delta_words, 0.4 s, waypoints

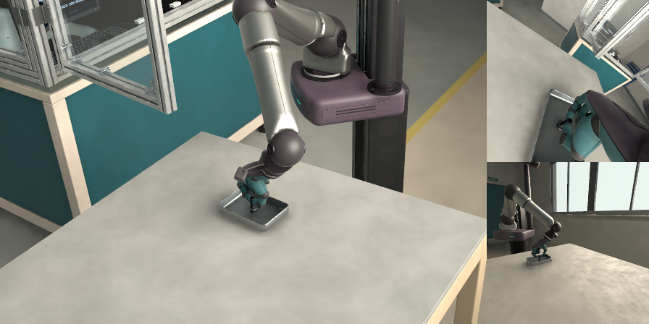R -50 927 1301, -3 100 4, -57 -5 82, 0, tips 18 35 106, 19 55 108, 6 44 66, -10 42 59, -21 41 53. Camera 954, -4 53 85, 100 8 0

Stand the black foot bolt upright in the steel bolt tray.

R right 1 down 1 open 3t500497500i500504500m500500500r500499501l500500500
